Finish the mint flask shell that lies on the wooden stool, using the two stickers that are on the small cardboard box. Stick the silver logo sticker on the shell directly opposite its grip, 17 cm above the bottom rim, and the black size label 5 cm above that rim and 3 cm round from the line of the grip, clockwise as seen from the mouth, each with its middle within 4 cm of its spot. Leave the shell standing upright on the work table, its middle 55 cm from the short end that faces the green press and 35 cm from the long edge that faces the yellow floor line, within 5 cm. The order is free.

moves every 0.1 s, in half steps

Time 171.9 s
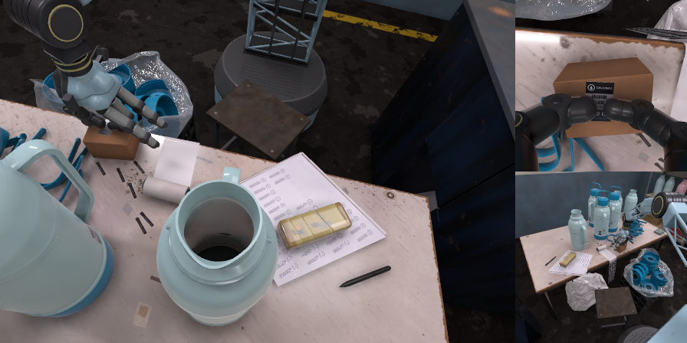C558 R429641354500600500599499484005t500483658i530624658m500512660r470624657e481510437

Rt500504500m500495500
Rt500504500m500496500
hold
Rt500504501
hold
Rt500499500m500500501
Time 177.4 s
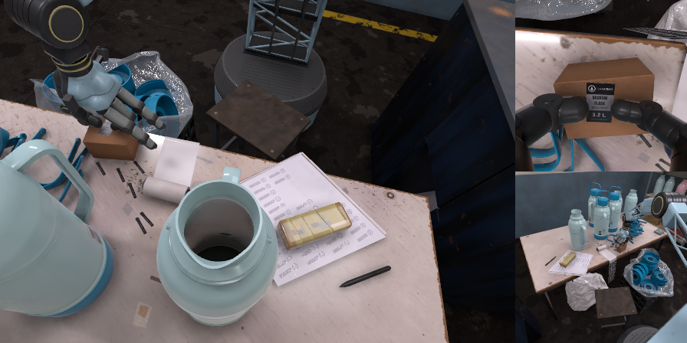C558 R429641354500600500599500484021t500476657i530618663m500520659r470617663e481510437

Rm500496499r500493505
Ri500494504r500493505
R502504501i500494504r500493504
R502500501
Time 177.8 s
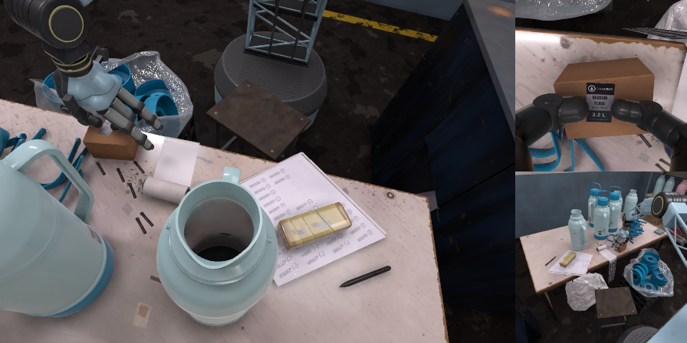C558 R429641354500600500599500484021t500476657i530611668m500520659r470609669e481510437

R502496501
R499490502
R500486500
R500484500
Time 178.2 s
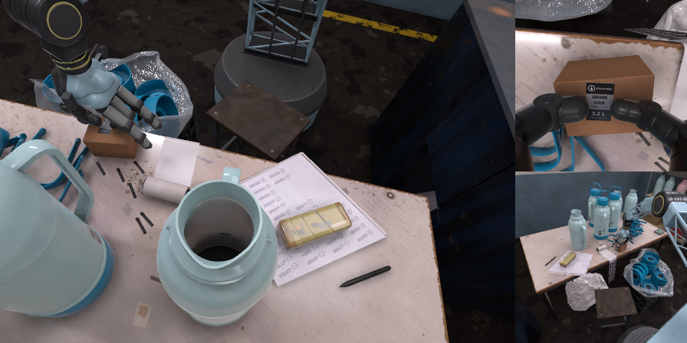C558 R429639355501600500599499484019t500476658i530607670m500519659r470605671e481509437

R500488500t500503499i500499501
Rm500498500
Rt500501501i500518486m500501502r500520486
Rt500504501i500518486m500498502
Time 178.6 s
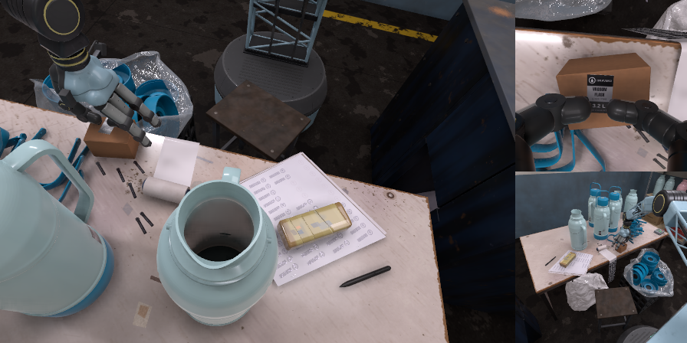C558 R429638355501600500599499484014t500478657i530609669m500516659r470608669e482508438

Rt500505500m500497501
Rt500505500m500495500
Rt500505500m500495500
Rt500504500m500495500
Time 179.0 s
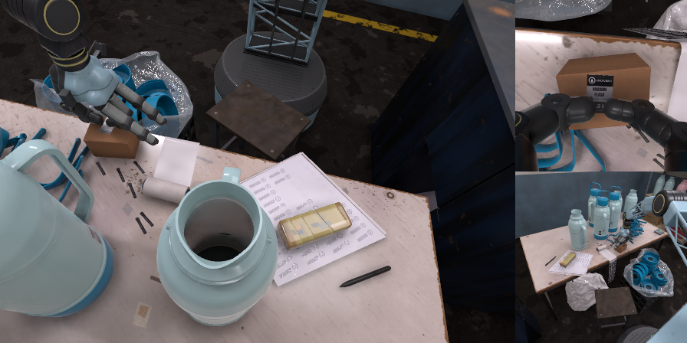C558 R429638355501600500599499484006t500483658i530624657m500512660r470625657e482508438

Rt500504500m500495500
Rt500499500m500504500
R500504504t500495500m500509500
R499510508t500491500m500512500
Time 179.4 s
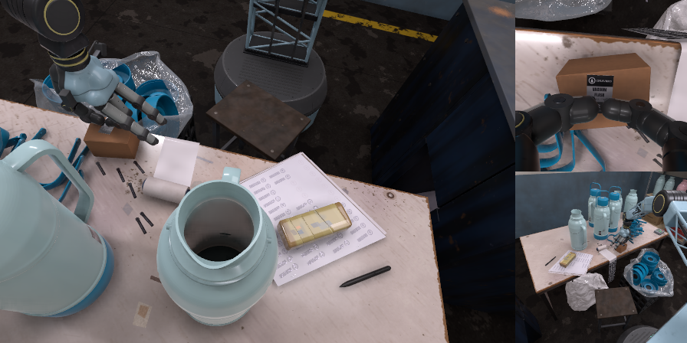C558 R429638355501600500599499484005t500484658i530624657m500512660r470625657e482508438

R500512506t500489500m500512500
R499514504t500492500m500508500
R500514500
R500512500
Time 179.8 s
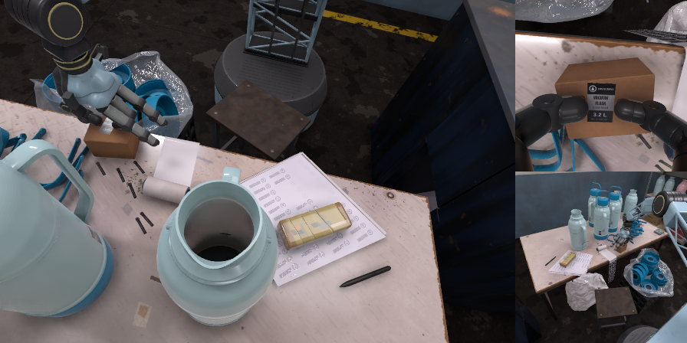C558 R429641356501600500599499484025t500475657i530624657m500523660r470625657e481509438

R502510501
hold
Rt500498501
Rm500502502
Rt500501501m500500501
Rt500504501m500497501
Rm500496501
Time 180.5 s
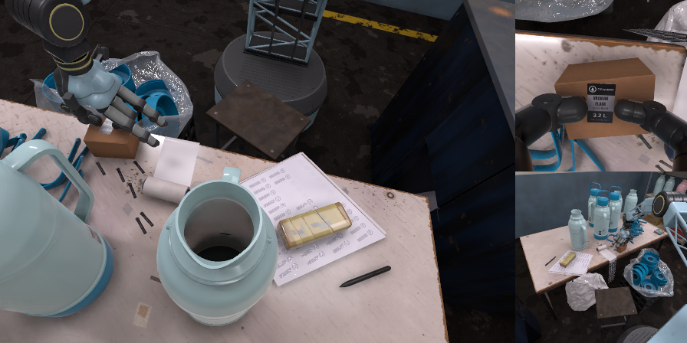C558 R429641356500600500599500484023t500476657i530624657m500522659r470625657e481510438

Rt500504501
Rt500503501m500496501
Rt500499500m500499500
Rt500501499i500495505m500496498r500497503
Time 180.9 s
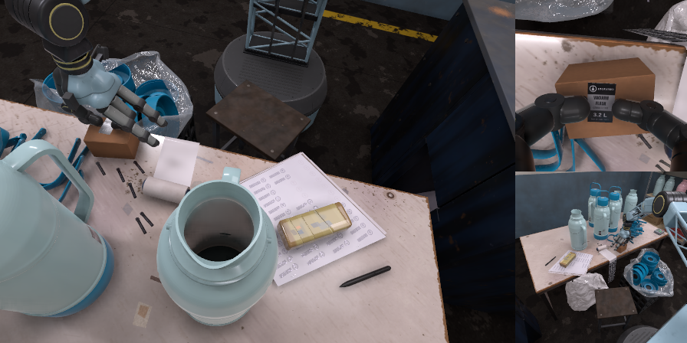C558 R429641355500600500599500484021t500477658i530624657m500521660r470625657e481510438

Ri500493506r500493506
Rt500502500i500493506m500496499r500491507
Rt500502500i500492506r500492506
Ri500492506r500493506
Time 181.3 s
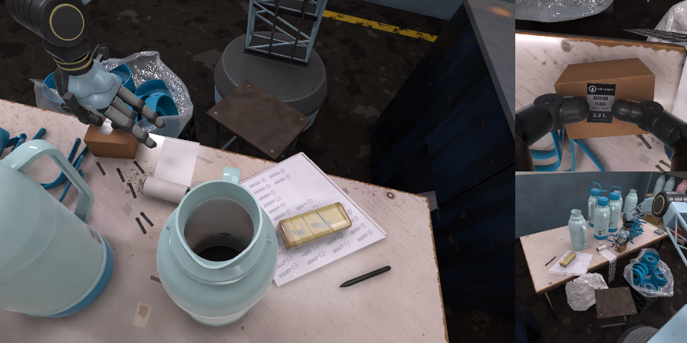C558 R429641355500600500599500484021t500476657i530616664m500520659r470615665e481510438

Ri500492506r500492505
Ri500492505r500492505
Ri500495503r500495503
Rr500495503
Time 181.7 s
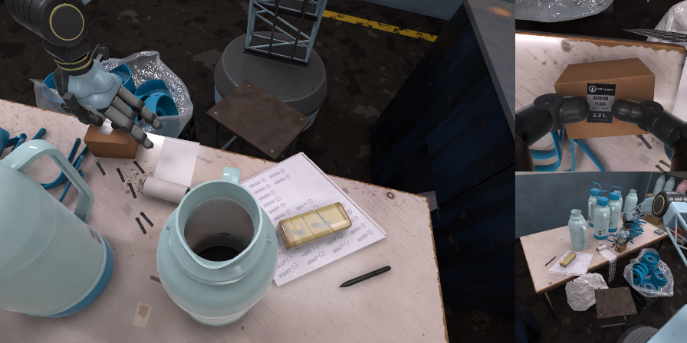C558 R429641355500600500599500484021t500476657i530607670m500520659r470608670e481510438

Ri500496502r500495503
hold
hold
R501506503501500503500
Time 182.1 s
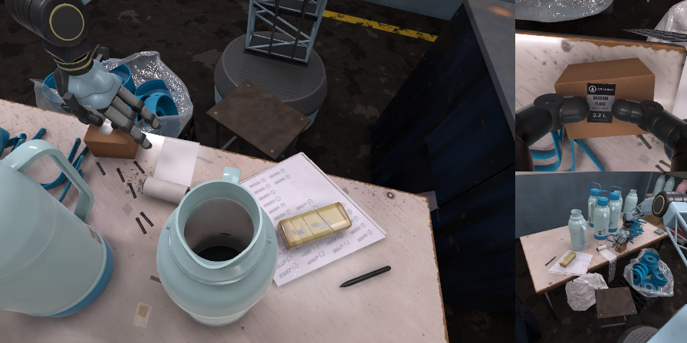C558 R429641356500600500599500484021t500476657i530604672m500520659r470603672e481510438

R501506503500500504500
R502506501502500507500
R502506501502500507500
R502506501502500507500
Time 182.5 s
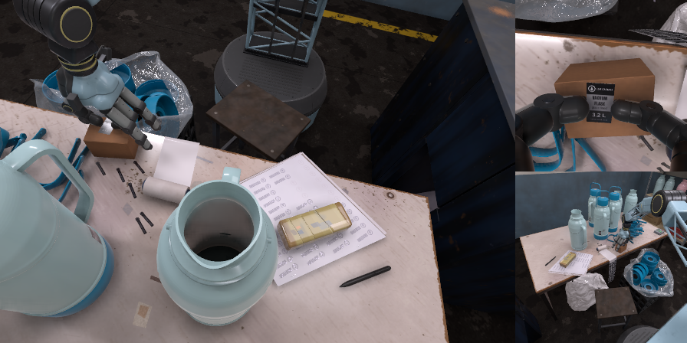C558 R429641355496600500599504484020t500476658i530604672m500520659r470603672e484508436

R499506502502500507500
R499506502502500507500
R500504500502500507500t500504498i500499501
R502504501502500505500m500498500
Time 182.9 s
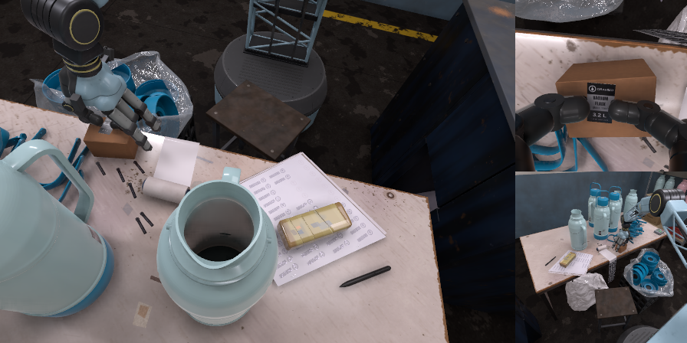C558 R429641355491600501598509484016t500478657i530604672m500517658r470603672e486507435

R502504501t500503499m500498501
Ri500499500m500499501
Rt500501500m500499501
Rt500502500m500499501
Rm500499501
Rt500502500m500499501
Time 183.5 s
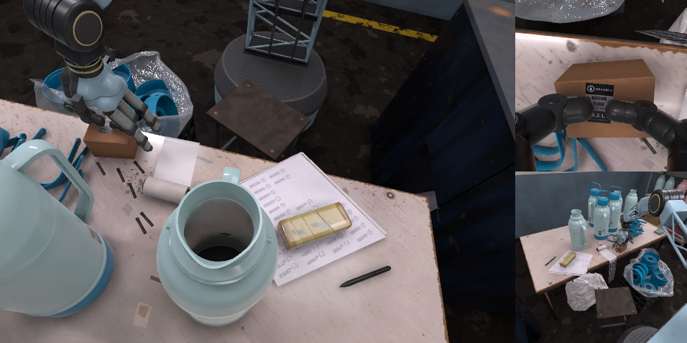C558 R429641356491600501598509484010t500481657i530602672m500514657r470603672e487507435

Rt500502500m500499501
Rm500499501
Rt500502500m500499501
Rm500499501
R499502502500498500500
R499496502501496498500t500498500i500506497m500503501r500505497
R499492502500494496500t500493500i500516490m500509502r500515490
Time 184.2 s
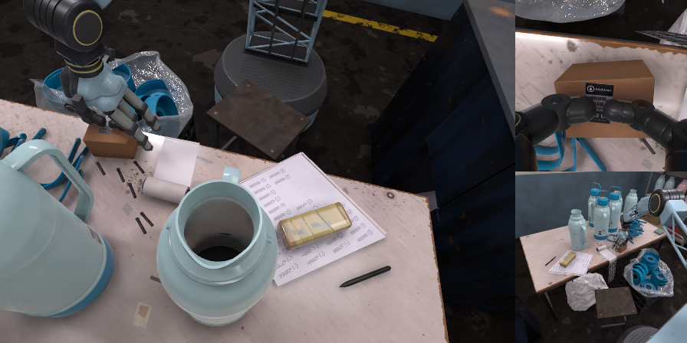C558 R429641356491600501599509486006t500483657i530603672m500512658r470603672e487507435

R498492499498488493500t500490501i500519487m500513502r500518488
R498494499500480489500t500491501i500515488r500516489
R498500499500478489500i500510492r500510492
R497506501498482488500
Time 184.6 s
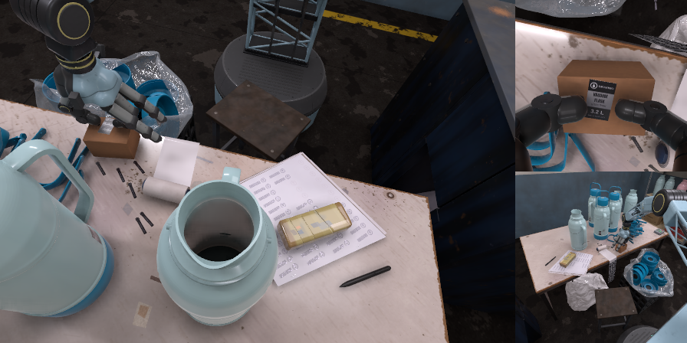C558 R429640356497600501600503498028t500473658i530622659m500524660r470622659e482508438

R500510500498488493500
R498512499
R503510499
Rm500501501
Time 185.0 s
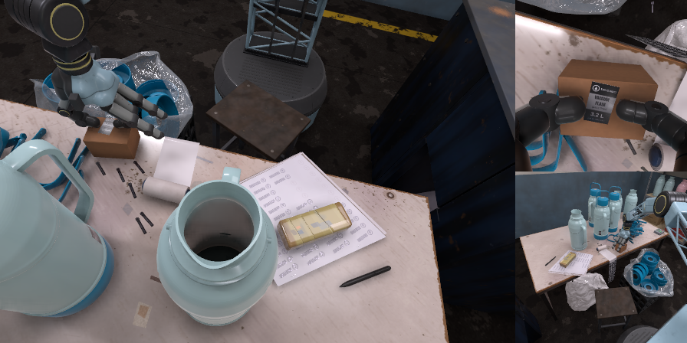C558 R428641356500600500600500503029t500473657i530625657m500525659r470625657e479510439

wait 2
Rt500504501m500498501
Rt500505501m500496501
hold
Rt500504500m500496500
Rt500498500m500500501
Rt500500499i500498501m500497499r500499501
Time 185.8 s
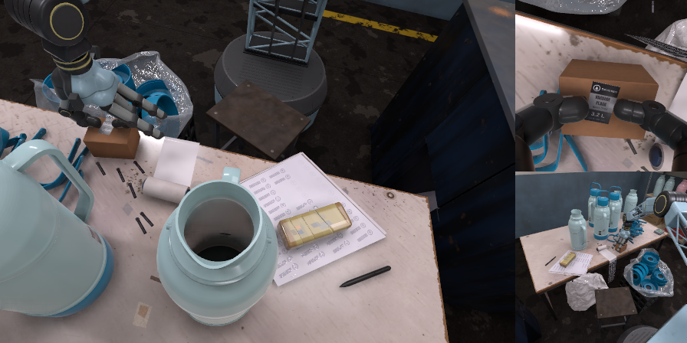C558 R428641355500600500600500503023t500476658i530625657m500523660r470625657e479510439

Rt500501499i500494505m500495498r500495505
Ri500492507m500496499r500491507
Ri500492506r500491507
Ri500492506r500492506
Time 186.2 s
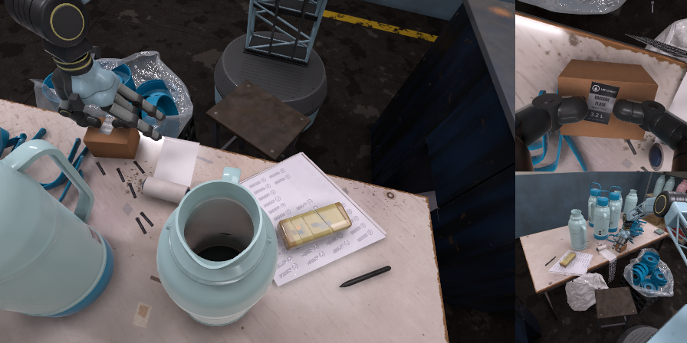C558 R428641355500600500600500503023t500475657i530618663m500522659r470617663e479510439

Ri500492506r500492506
Ri500492505r500492505
Ri500492505r500492505
hold
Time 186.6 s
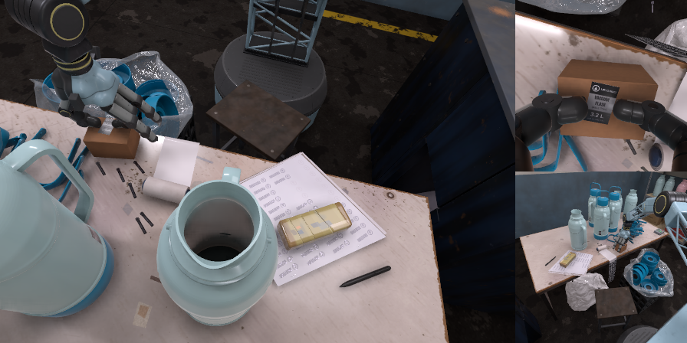C558 R428641355500600500600500503023t500475657i530608670m500522659r470608670e479510439

R502508501501504498500i500494503r500494503
R502508501501510498500i500494503r500495503
R502508501500516500500
R502508501500518500500
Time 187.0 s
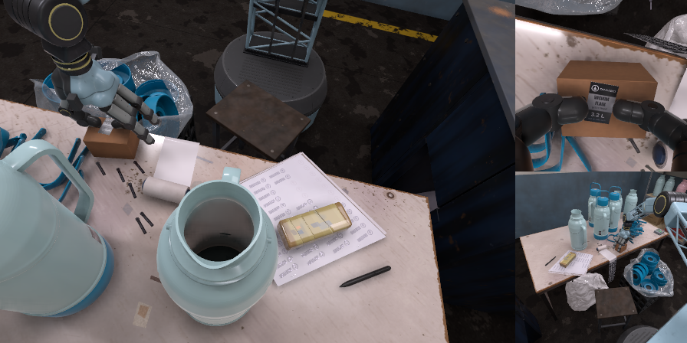C558 R428641355500600500600500497023t500475657i530601673m500521659r470602673e480510438

R502506501500518500500t500502500m500496499r500498501
R501506503501516498500
R501506503501514498500
Rt500502500m500497499
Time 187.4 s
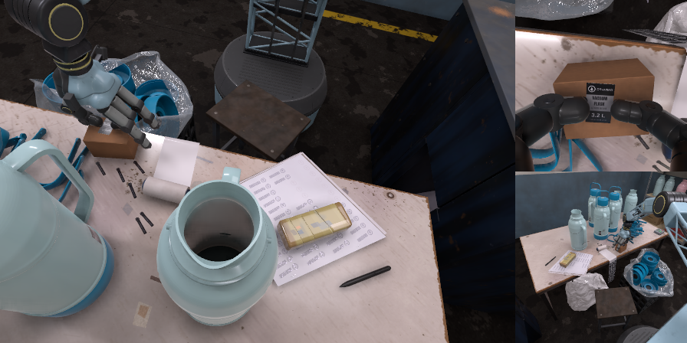C558 R429641355501600499599499486019t500477656i530601673m500520659r470600674e480510438

hold
hold
R499506502502500505500
R501504503502500507500m500497500
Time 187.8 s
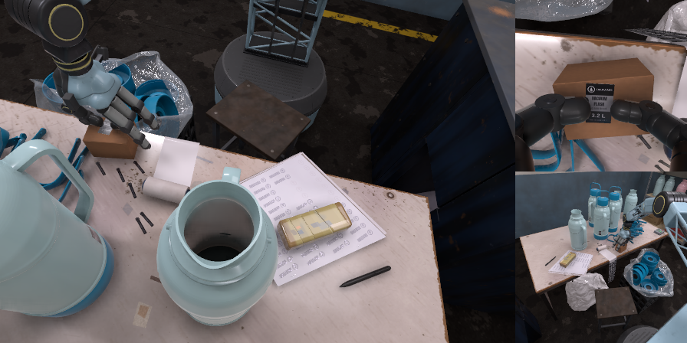C558 R429641355500600500599500485018t500478656i530601673m500519658r470600674e481510438

R502504501503500510500m500497500
R500502500503500510500t500501500e529492486
R502502501502500512500t500502500m500498500
R502502501501502509500m500498501
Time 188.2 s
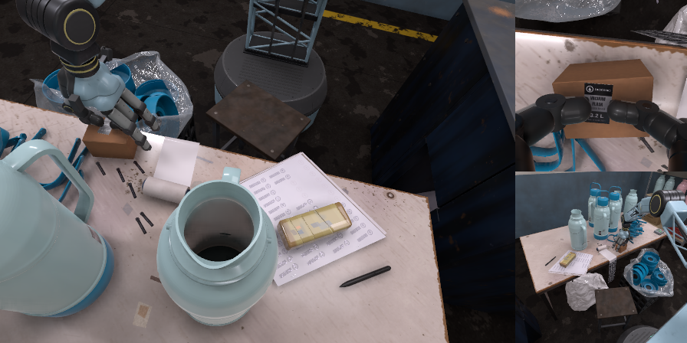C558 R429641355493600501599507485014t500478656i530601673m500516657r470600674e486508435

R500502500502502507500t500502500
Rt500502500m500499501
Rt500502500m500499501
R499502502500500500500t500502500m500499501
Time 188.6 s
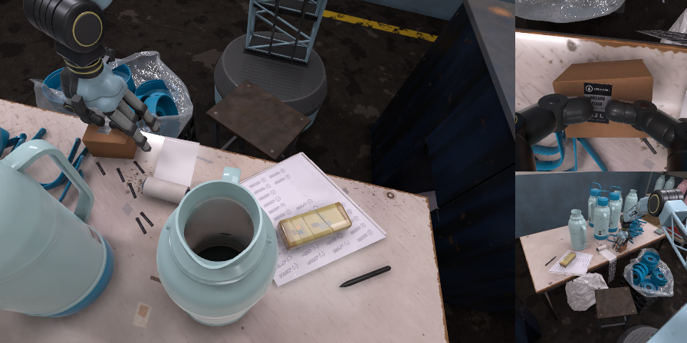C558 R429641355491600502598510484010t500480657i530601673m500514657r470600674e488507434

Rt500502500m500499501
Rt500502500m500499501
Rt500502500m500499501
Rt500502500m500498501
R500500500500498500500t500501500i500501500m500500501r500502499
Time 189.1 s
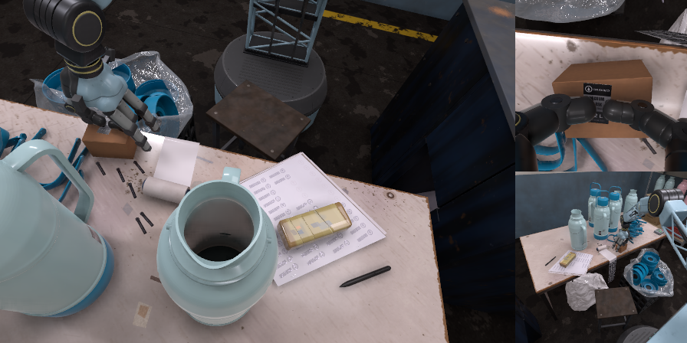C558 R429641355491600501598509485005t500483657i530601673m500511657r470600674e488507434

R500494500501496498500t500496501i500510494m500505502r500511494
R497490501500492496500t500491501i500519488m500512502r500516490
R494492500499486491500t500489501i500522484m500513502r500516489
R492498499498480488500i500515489m500510501r500513490
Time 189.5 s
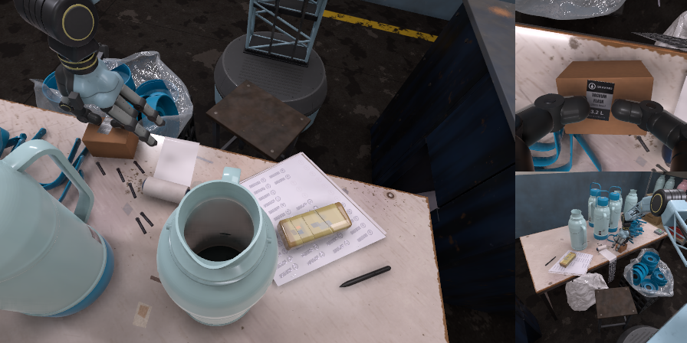C558 R428640355495600501600505493023t500475658i530620661m500522660r470616664e485507436

R496504499499480487500i500508493r500511491
R498506499500484489500t500498500
R500510500i500501499
R500512500
